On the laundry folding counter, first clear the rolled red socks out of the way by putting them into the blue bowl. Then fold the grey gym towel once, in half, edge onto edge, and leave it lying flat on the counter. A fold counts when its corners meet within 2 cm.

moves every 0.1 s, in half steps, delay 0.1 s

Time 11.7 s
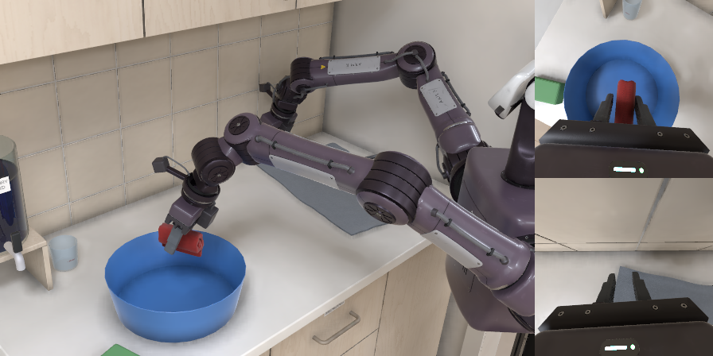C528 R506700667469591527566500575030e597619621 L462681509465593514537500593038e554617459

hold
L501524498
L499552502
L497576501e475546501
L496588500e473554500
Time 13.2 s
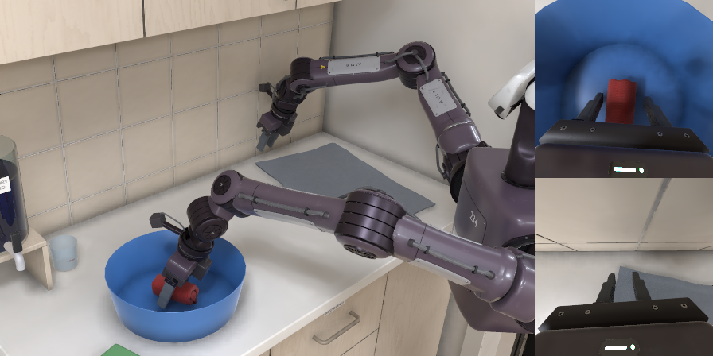C528 R506700667469591527566500575030e597619621 L460711510465593514537500593078e547632457

hold
hold
hold
hold
hold
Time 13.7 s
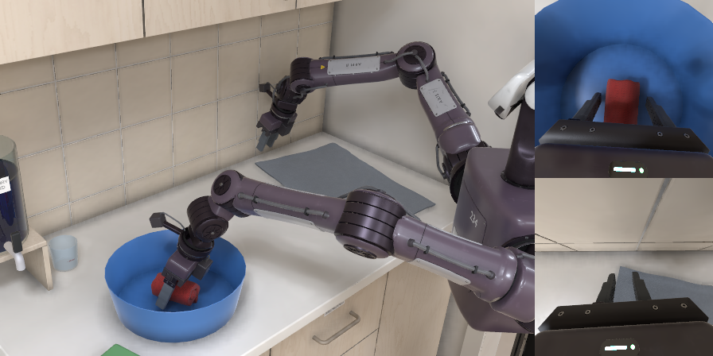C528 R506700667469591527566500575030e597619621 L460711510465593514537500593080e547632457

hold
L505498498
hold
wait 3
L504494495
L507474495
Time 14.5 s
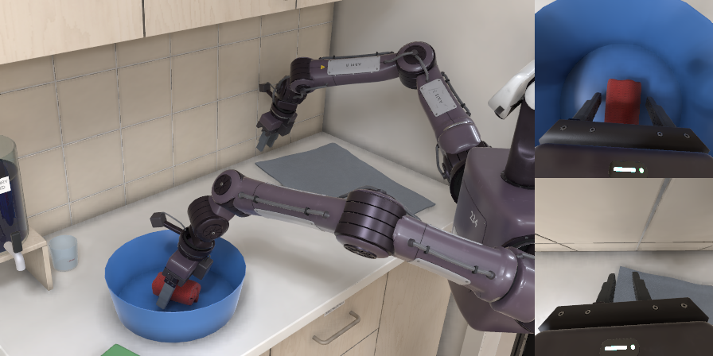C528 R506700667469591527566500575030e597619621 L460711510465593514537500593080e547632457

L510450494
L515424492
L520408492
L528402498501504498500
L539410506503508499494
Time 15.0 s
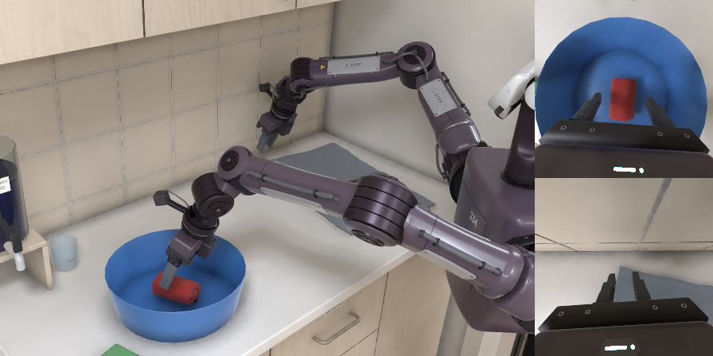C528 R506700667469591527566500575030e597619621 L463693509465593514538500593080e551620454

L560434522503516499500
L579462538504524497489
L588486547504528497500
L590502552505530498495
L591512555507530499500
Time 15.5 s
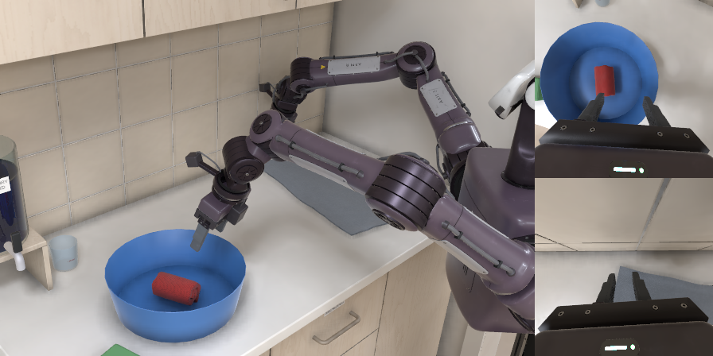C528 R506700667469591527566500575030e597619621 L480680517470593522553497585069e556612447

L592512553507530499495
L592510553506530501500
L590510552508530502495
L589510554508530502500
L589510554509528504494
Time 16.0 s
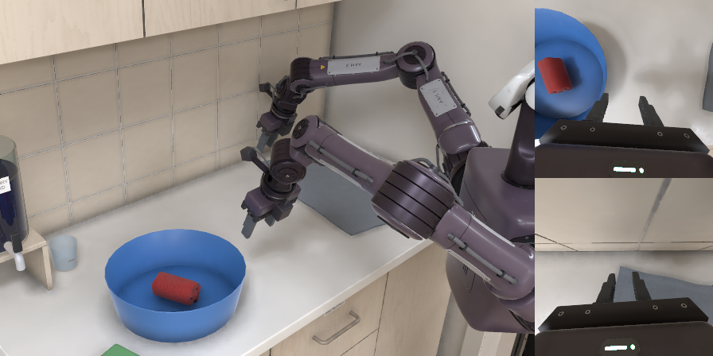C528 R506700667469591527566500575030e597619621 L507684534478590537577492563054e557612440

L592510553509528504500
L592510553509530504495
L589510554511530505500
L590512552511528505495
L590510552510528507500
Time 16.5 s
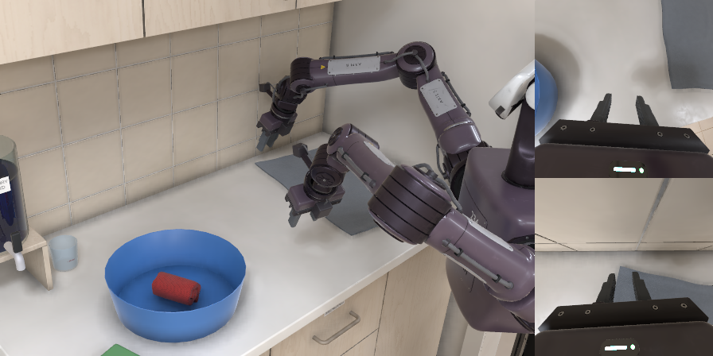C528 R506700667469591527566500575030e596619621 L530687548485586549591492541043e555613441

L592510553512528508495
L590512552512526508500e495506533
L588518551512526508497e496506540
L578534546511522510500
L562548537510518507500
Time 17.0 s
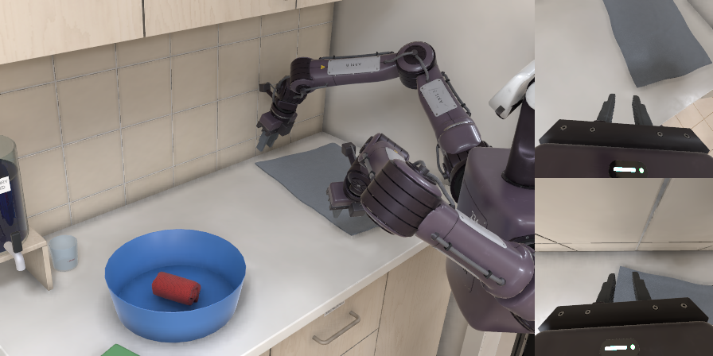C528 R506700667469591527566500575030e596619621 L554691563493580560599496516030e554615449

L539550521507512503500
L517542506
L507524499
L504506497
hold
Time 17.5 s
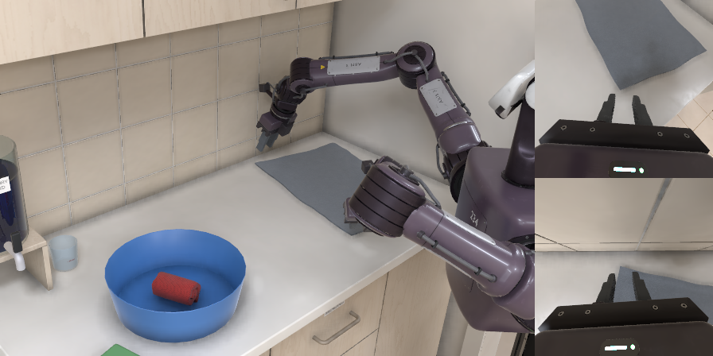C528 R506700667469591527566500575030e596619621 L563703569496576564600499507030e551621456

hold
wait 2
L499498497
L498498499
hold
hold
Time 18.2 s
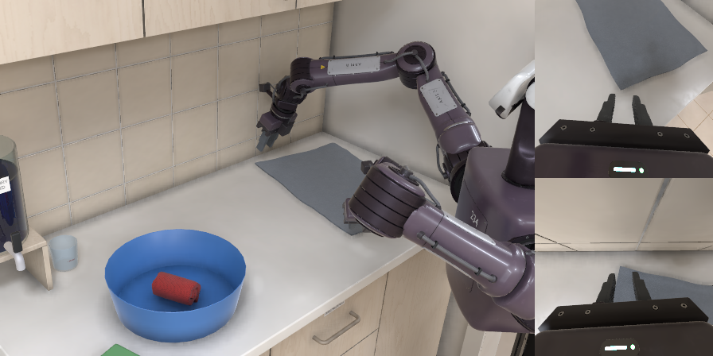C528 R506700667469591527566500575030e596619621 L563703569496576564600499507030e551621456

hold
R502512501 L500508513
R499528502 L499518530499500502500
R497540505 L498526541
R497542505 L496528545
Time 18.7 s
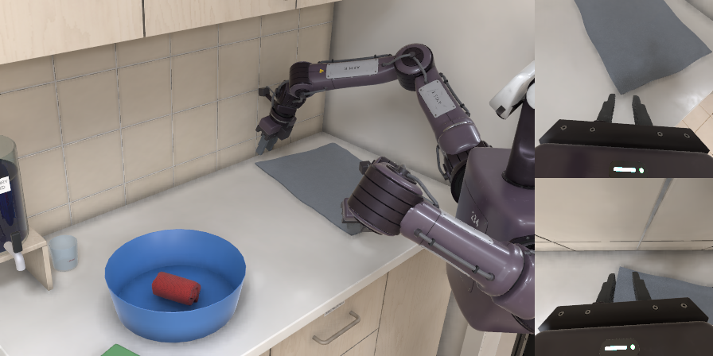C528 R505705667469591527566500575030e595620621 L562705574496577564600500507030e551622460

R499534502 L498528537
R501524498 L499524524
R502520496 L501522512
R502516496 L500520504
R503508499
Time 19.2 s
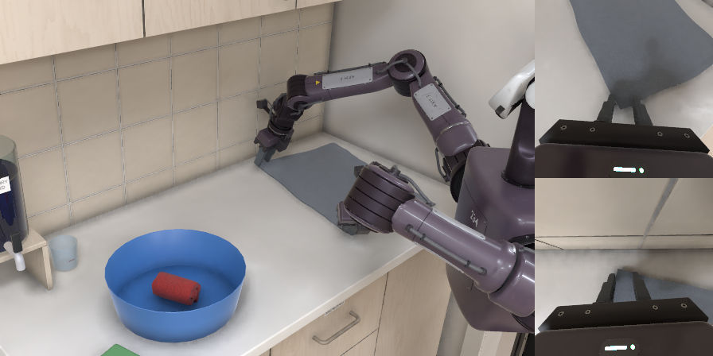C528 R504714668469591527566500575030e593625622 L562714582496577564600500507030e551629470

L501502498
L501504498499500502500
R503502499498500499497 L501504498499500502496
hold
hold
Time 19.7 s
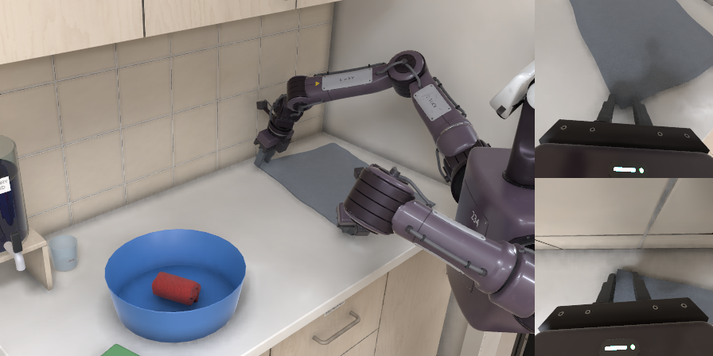C528 R504714668469591527566500575030e592625622 L562714582495576564600500507030e551629470

hold
hold
R504502497
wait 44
R504502497500500500492 L502502496499500502492
R504502500 L504502497
